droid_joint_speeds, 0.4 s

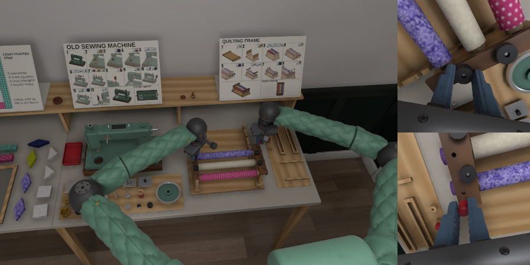R joints 88 38 -91 98 -92 88 -119, 811 -130 176, 0 0 -100, 0 100 0, 13. L joints 84 44 -88 104 -96 89 -73, 777 184 143, 0 1 -100, -73 68 0, 24. Torso joints 630. Base. Camera -58 310 1391, 61 -10 -78, -11 -99 4

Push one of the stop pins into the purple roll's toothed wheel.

[-0.01, 0.00, -0.01, 0.00, -0.01, -0.01, 0.00, 0.93, 0.01, 0.00, -0.04, 0.00, 0.01, -0.04, -1.51, 0.86, 0.012, 0.000, 0.000, 0.000]
